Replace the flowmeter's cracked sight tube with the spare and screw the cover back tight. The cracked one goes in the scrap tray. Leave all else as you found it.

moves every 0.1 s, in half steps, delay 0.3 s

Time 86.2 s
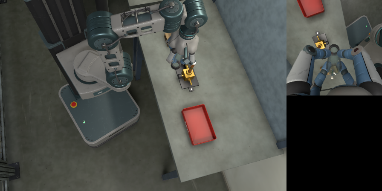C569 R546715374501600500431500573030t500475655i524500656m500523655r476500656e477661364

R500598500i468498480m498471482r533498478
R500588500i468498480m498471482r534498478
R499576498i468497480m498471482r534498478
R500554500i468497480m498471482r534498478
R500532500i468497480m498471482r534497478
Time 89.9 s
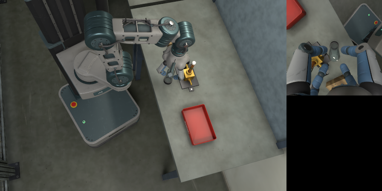C569 R545738374501600500462500593057t500462657i538500657m500537657r462500657e474661365

R585490521500574503500
R582498521500564500500
R563500517500548500500
R542500511499532498500
R521500506
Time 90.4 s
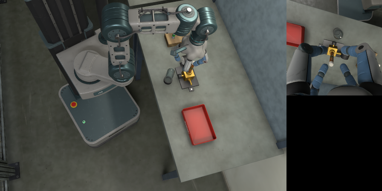C569 R561726378499600500533500594057t500462657i538500657m500538657r462500657e487660372

R507500502500504497500
hold
hold
R500512500t500506500i495500500m500495500r505500500
R500524500t500512500i489500500m500489500r511500500
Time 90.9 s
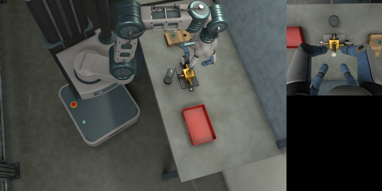C569 R569726380500600500552500586057t500462657i538500657m500538657r462500657e497661376

R500534500t500512500i489500500m500489500
R498542501t500512500i489500500m500489500r511500500
R497538500t500505500i490500500m500490500r511500500
R499528498t500505500i496500500m500496500r506500500
R500514500t500503500i496500500m500495500r504500500
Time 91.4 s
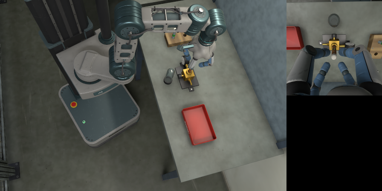C569 R569732380500600500551500586036t500474657i528500657m500528657r471500657e497661375

Rt500502499i498500499m500498499r501500499
Rt500505498i491500497m500491497r508500497
Rt500502499i499500499m500498499r501500499
Rt500504499i495500498m500494498r506500498
Rt500502501i499500502m500499502r501500502
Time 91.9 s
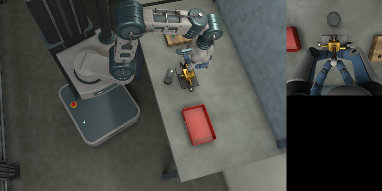C569 R569737380500600500551500586021t500480657i520500657m500520657r480500657e498661375

Rt500500501i499500502m500502502
Ri501500500m500501500r499500500
Rt500504497i494500496m500492495r506500496
Rt500509495i487500492m500486492r513500492
Rt500509495i486500492m500485492r514500492
Ri488500493m500487493r512500493
hold
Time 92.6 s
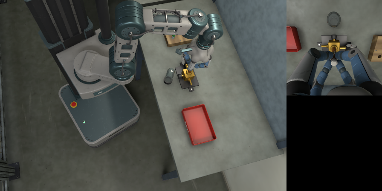C569 R569737380500600500551500586013t500484656i516500656m500515656r484500656e498661375

Rr512500494
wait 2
R500486500
R500470494
R503460476
R506460452
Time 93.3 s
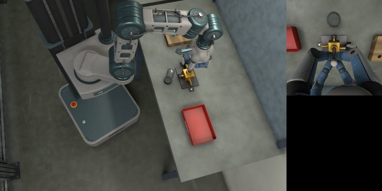C569 R569737380500600500551500586011t500485656i515500655m500515655r485500655e498661375

R510480423e511502482
R512506402
R514518392497500500500
R515520389493500498500
R514518392486500496500
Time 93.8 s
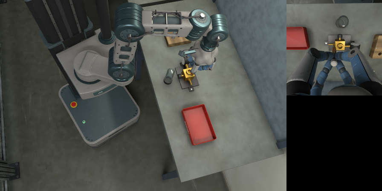C569 R570729371500600500551500586011t500485656i515500655m500515655r485500655e498661373

R514520395478500496500
R513520396469500492500
R513518396462500490500
R511518400460500490500
R510516411464500492500
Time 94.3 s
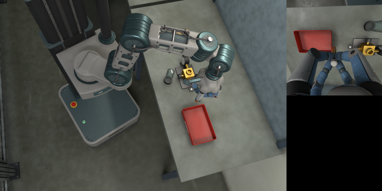C569 R575734341502600492551506586011t500485656i515500655m500515655r485500655e504662364

R509512437471500494500
R504506462480500496500
R502502485
R502500496496500498500
hold
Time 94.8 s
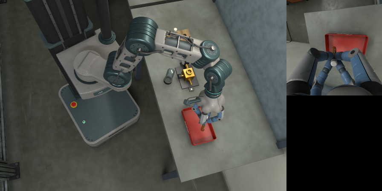C569 R578739316509593463552527581011t500485656i515500655m500515655r485500655e508664362

hold
hold
hold
R500510500
R501524502
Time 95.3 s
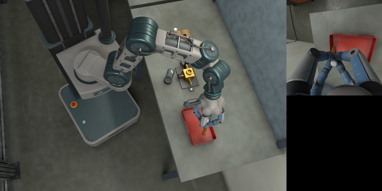C569 R578739313511591459553530580011t500485656i515500655m500515655r485500655e508664363

R506536500
R506544500
R504538499
R503530500t500506497i492500496m500490495r509500495
Rt500502499i497500498m500497498r503500498
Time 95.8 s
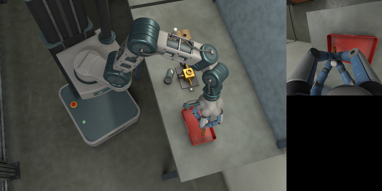C569 R579745314510591459553530580011t500485656i515500655m500515655r485500655e509664362

R500504500t500499500i501500500m500501500r499500500
Rt500498500i502500500m500502500r498500500
hold
hold
hold
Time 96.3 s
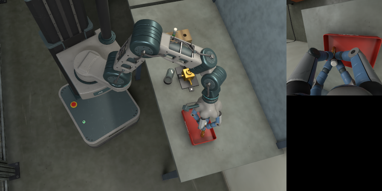C569 R580750314511591459553530580014t500483656i516500655m500516656r483500655e511665361

R498502504
R498506513
R494514524
R492520531
R492526531
R494532529
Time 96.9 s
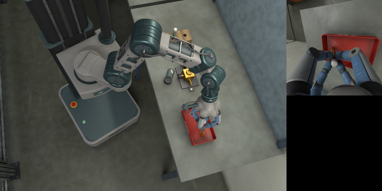C569 R579751315511591459553530580016t500482656i517500655m500517656r482500655e511665362

R495534525
R494534521
R495528512
R498520507t500493500i505500499m500505499r494500500
R500510503t500487501i511500500m500511500r487500501
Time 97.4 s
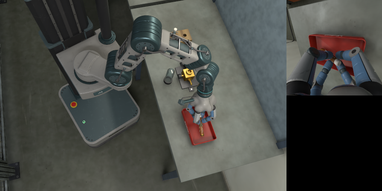C569 R577759323511591459553530580017t500482656i518500656m500518656r482500655e511665365

Rt500486501i513500501m500513500r485500502
Rt500493501i509500502m500508501r492500502
Rt500499501i503500502m500503501r498500501
Ri500500501
hold
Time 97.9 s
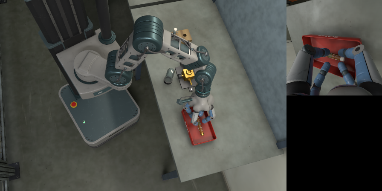C569 R577763324511591459553530580042t500469657i529500656m500529656r470500657e513665365

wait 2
R500484500504500502500
R500466500513500502500
R500438497524502506500
R499416496532500509500
R498406510536494511500
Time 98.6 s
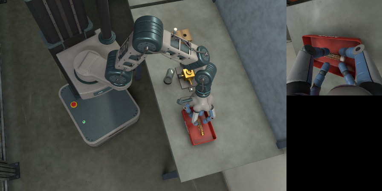C569 R577761324510591460552529580043t500470658i531500657m500531657r469500657e512665365

R492408531536488511500
R486430566528476510500
R479460595518466508500
R474482616508460506500
R473494622504458505500
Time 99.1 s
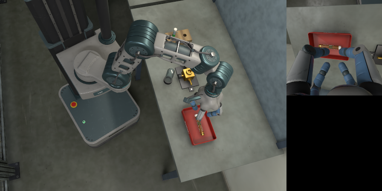C569 R576741328504599486548510587042t500470658i531500657m500531657r469500657e507664359

R475500623504456505500
R475500623504456505500e472494538
R473500624503458503500
R473500624503458503500
R473500622504456502500
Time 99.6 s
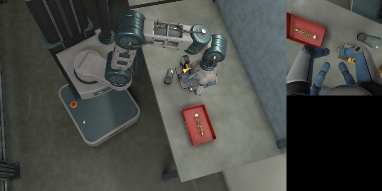C569 R570735358501600495513505599042t500470658i531500657m500531657r469500657e498661367

R475500620504456502500
R475498623503458503500
R475500623503458503500
R475502620504460502500
R475504615504464502500
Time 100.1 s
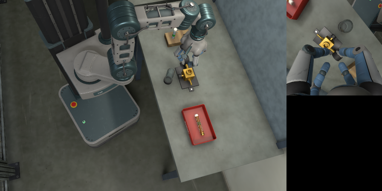C569 R562735391501600497473503596042t500470658i531500657m500531657r469500657e492660375

R476508606503474500500
R481514594503484500500
R487514567503492500500
R491510542
R495504518
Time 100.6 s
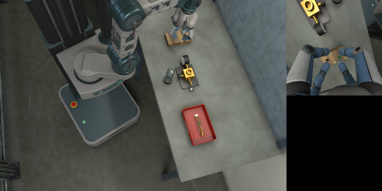C569 R556736422500600499442501582042t500470658i531500657m500531657r469500657e495660385

hold
hold
hold
R500510500t500505500i495500500m500496500r504500500
R499524498
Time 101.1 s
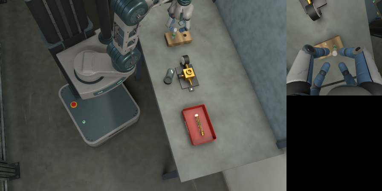C569 R553738433500600500440500580042t500470658i531500657m500531657r469500657e497661389

R499536498t500505500i495500500m500496500r504500500
R499542498t500505500i495500500m500491500r504500500
R499536498t500505500i495500500m500496500r504500500
R499528498t500505500i495500500m500496500r504500500
R499514498500500500500i496500500m500496500r505500500
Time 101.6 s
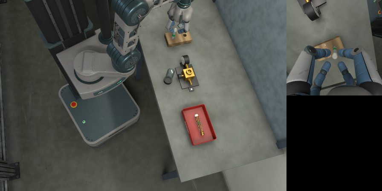C569 R553743433500600500440500580034t500474658i526500657m500527657r473500657e498661390

Ri497500500r504500500
Rt500504498i495500498m500496498r504500498
Rt500505500i495500500m500496500r504500500
Rr504500500
Ri497500501
